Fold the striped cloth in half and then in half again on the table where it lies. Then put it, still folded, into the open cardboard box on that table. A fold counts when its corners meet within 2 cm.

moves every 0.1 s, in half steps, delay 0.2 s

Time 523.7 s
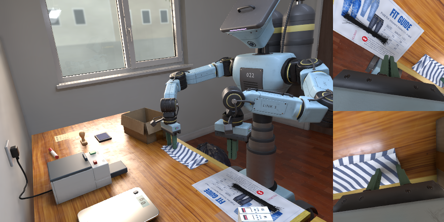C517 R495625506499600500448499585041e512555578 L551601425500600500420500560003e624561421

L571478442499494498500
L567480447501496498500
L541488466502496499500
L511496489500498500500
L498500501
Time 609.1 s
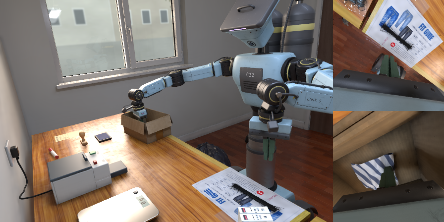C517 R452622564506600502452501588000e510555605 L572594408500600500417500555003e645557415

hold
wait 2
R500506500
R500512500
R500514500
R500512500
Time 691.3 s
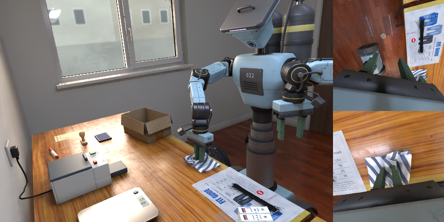C517 R524622461493600495445500583025e537549536 L597585424500600500401500489056e671533417

R496480507
R488484518500500500510
R479490528
R478492533
R485494523
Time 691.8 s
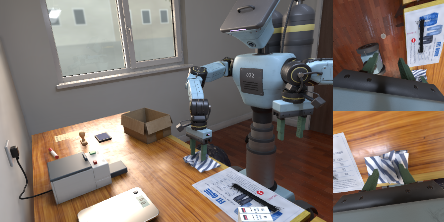C517 R522618464493600495445500583056e534546538 L597585424500600500401500489056e671533417

hold
hold
R500502500
hold
hold
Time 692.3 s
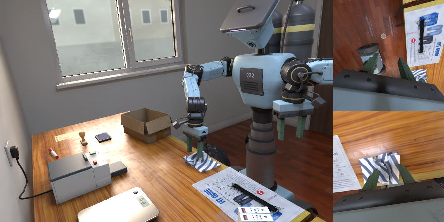C517 R519617467493600495445500583056e530544543 L597585424500600500401500489056e671533417

R503516489
R506528478
R509526479495500497500
R508516485490500494500
R514504476482500488500
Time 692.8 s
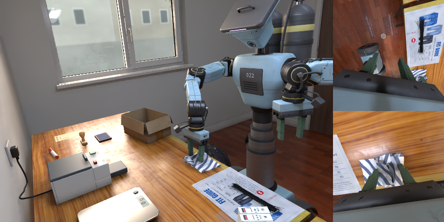C517 R520621465493600495445501583056e533547540 L597585424500600500401500489056e671533417

R527496460475500484500
R532492450470500481500
R536488447470500479500
R531488446470500479500
R527488445470500481500
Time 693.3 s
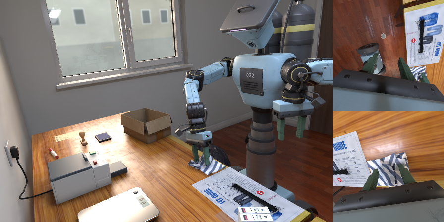C517 R526621455507596474447526581056e531551541 L597585424500600500401500489056e671533417

R522488444470500481500
R520484443473500483500
R517470454480500487500
R514456467487500491500
R506466484493500498500
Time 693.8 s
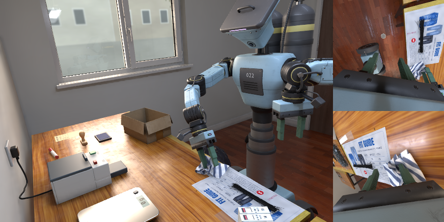C517 R533617440523584450454554570056e534558540 L597585424500600500401500489056e671533417

R501488496
hold
hold
hold
R493482512502498501500
R486468526507496504481
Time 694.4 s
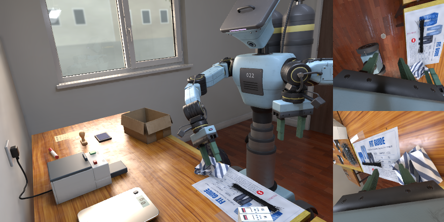C517 R534612437524581447455558568056e535557539 L597585424500600500401500489056e671533417

R475476544517492510500e481460513
R468496560526490514465
R466508567529488517500
R465516569532486518484
R468516565530486519500
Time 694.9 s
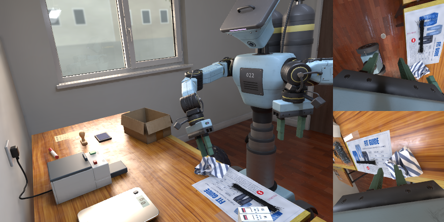C517 R530607446521588458448547571023e530549542 L597585424500600500401500489056e671533417

R471516555527490516500
R482510534517494508500
R494504510
hold
hold
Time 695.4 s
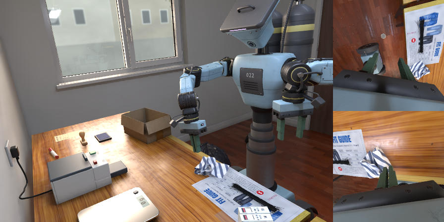C517 R522611461511598482435521573004e529546544 L597585424500600500401500489056e671533417

R500496506500500500506 L496500501500500500489
R491474536502506501500 L477504508500506500500
R481452569505512503507 L456508514500512500479
R477444585507512504500 L445510519500514500500
R480446586509512502505 L441514520500516500492
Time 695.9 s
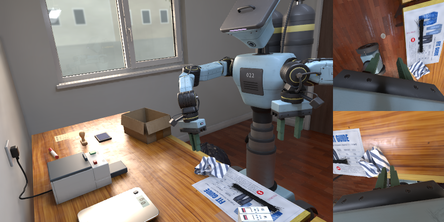C517 R521609464510598483436520575010e526543547 L595586425500600500400500491045e669533417

R482452586509512502500 L435516520500518500500
R484460589507512502505e473456576 L426518524500520500494
R486468589507512502500e479458576 L416520527500522500500
R490472587509512502505 L408522527498524501494
R492474587509512502500 L404526530499524502500e399494519
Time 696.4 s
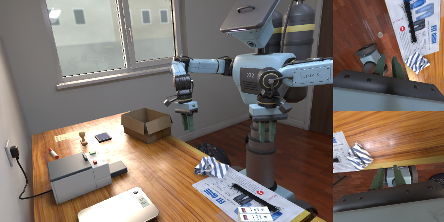C517 R516596488505599488445513583027e515530569 L577590430500600500400500507020e650528416

R490476587507512502504 L403528532501524502495
R491476589507512502500 L405526532500524500500
R492476587509512502504 L404526530500524500500
R492480577507510502500 L414530525501522502500
R493482566506508500500e503486557 L423536523499520502500
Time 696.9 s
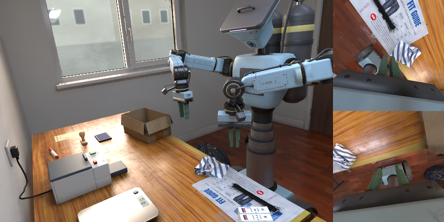C517 R513589512502600494455506589036e512523590 L551597439501600500404501530008e622528421

R495486557506506500500e505488548 L434540518499518502500
R494490547504506501500e505492540 L444544515500514500503
R496494538502506501500e504496532 L454548512500512500503
R496494532502504501500 L461544510499512502495
R497498521 L479526506
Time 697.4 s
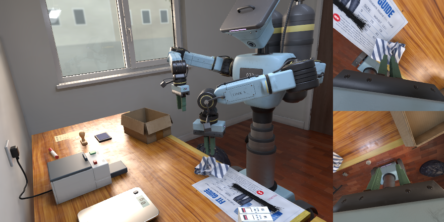C517 R512584530500600499462501592040e513520605 L531607445501600500411501546011e602536431

L492508502
L499500498500500500500
hold
L500500500
hold
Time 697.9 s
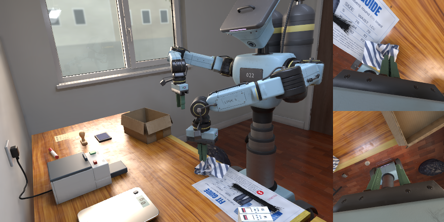C517 R511584534499600500463500593040e514520609 L526613447500600500414500551003e597540435

hold
L501514498
L503526495
L504530493
L506526492501500502500
L509520494
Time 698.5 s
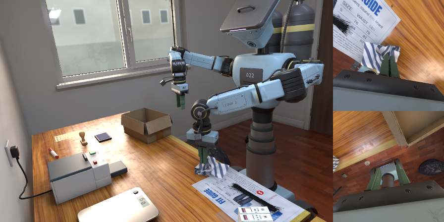C517 R511584534499600500463500593040e514520609 L526617446500600500414501551003e597542435

L511516493
L507518496e501502498
L504518499
L502510499
hold
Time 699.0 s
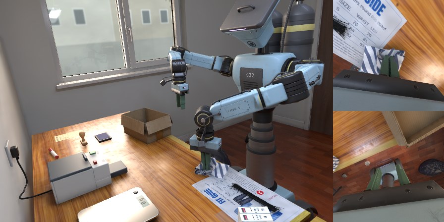C517 R511584534499600500463500593040e514520609 L528622445500600500414500551003e599544434

hold
hold
L500502500
L500506500
L502510499501500498500
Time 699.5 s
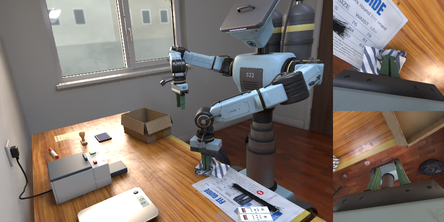C517 R511584534499600500463500593040e513520609 L528623445500600500414500551003e599544434

L502508501
L499506502500502500500
L494506510500506500500
L487504520500510500500
L478504533500518500500
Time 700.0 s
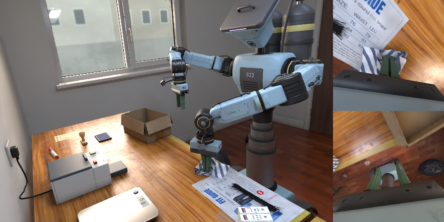C517 R511584534499600500463500593040e513520609 L528624445500600500415500552003e598545434

L470504543500524500500
L467504548500526500500
L466504551500526500500
L466504552500528500500
L466504552500528500500
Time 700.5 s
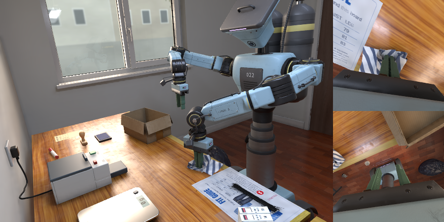C517 R511584534499600500463500593040e513520609 L522624455500600500426500567003e592547440

L466504551500528500500
L467504548502526499500
L473504538502520499500
L481504528502514501509
L489504520503506503500
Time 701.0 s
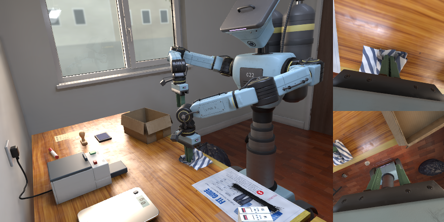C517 R511584534499600500463500593040e513519609 L513624468501600500445500583003e584550452

L493504514505502503513
L493504512
L495504512500500500512
L493504514
L493504512499500498512
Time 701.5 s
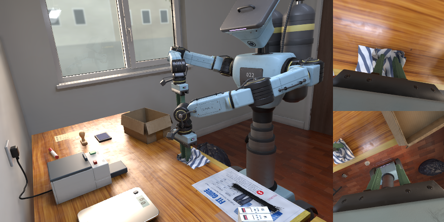C517 R511584534499600500463500593040e513520609 L510624472499600502448498586031e581551456

L493504514499500498500
L493504512498500499510
L493504512
L494504510
hold
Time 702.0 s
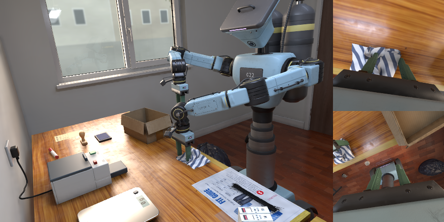C517 R511584534499600500463500593040e513520609 L508625475500600500448500586058e579552460

hold
hold
L499488504500500500497
L496474509500500500490
L497468511502500501490
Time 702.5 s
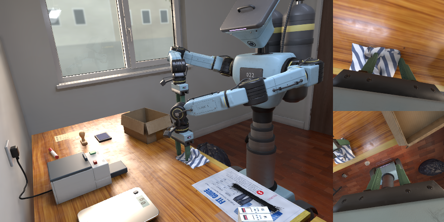C517 R511584534499600500463500593040e513520609 L508624476500600500448501586058e578552462

L501472510502500501462
L503484505
L503496503500498500460
R500500500 L502500501500498500464
L504502501500500500500
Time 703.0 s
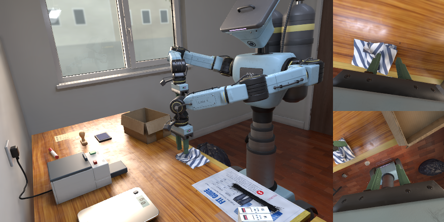C517 R511584534499600500463500593040e513520609 L508618478500600500448500585035e579549460

hold
hold
hold
L501508502
L502516501
L504520501
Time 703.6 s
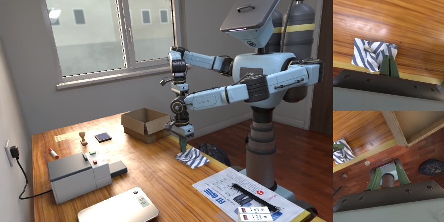C517 R511584534499600500463500593040e513519609 L508618479500600500448500585002e579548460

L504518501499500498500
L502512501
hold
hold
hold
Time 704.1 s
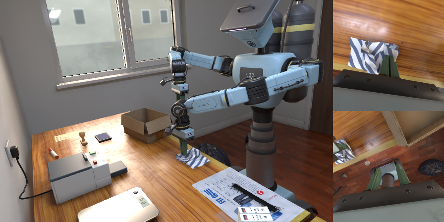C517 R511584534499600500463500593040e514519609 L509623479501600500448500585002e579551460

L500504500
L499514498498502501500
L499520496
L499514498498500501500
L500508500
hold
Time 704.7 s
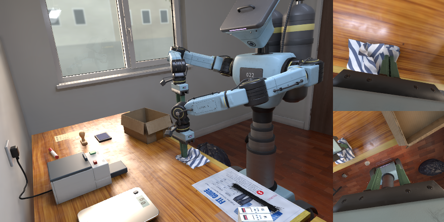C517 R511584534499600500463500593040e514519609 L509625479500600499448501586002e579552461

L501506498499500498509
L503506495497500497500
L504506493495500497518
L506504492
L506504492497500497510
L508504490495500495500
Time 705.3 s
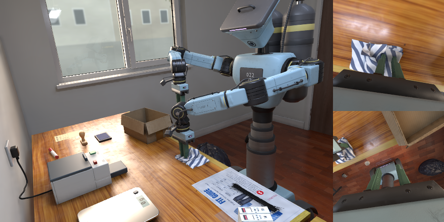C517 R511584534499600500463500593040e514520609 L509625478501600497448503586020e579552461

L506504492495500497512
L508504490
L510506489499500498514
L508504485500500500500
L509506487502500501513
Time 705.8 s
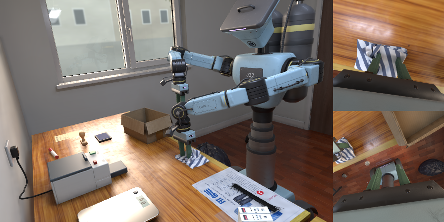C517 R511584534499600500463500593040e513520609 L511625475503600494448507585042e579552460

L509504487
L510504489502500499513
L509504487502500499500
L509506487504500501513
L508504485
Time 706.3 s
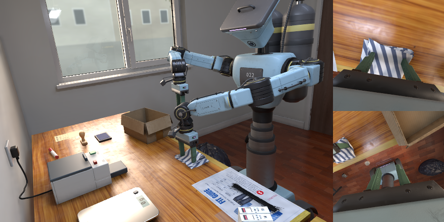C517 R511584534499600500463500593040e513520609 L513625472502600496448505585081e582551455

L509504487502500501510
L508504490
L506504492
L505504495
hold
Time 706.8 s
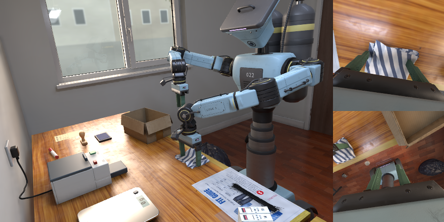C517 R511584534499600500463500593040e513520609 L515625468500600499448501586104e585551450

hold
hold
L501500498497500497500
L502498499495500495500
L505500509
L507502519
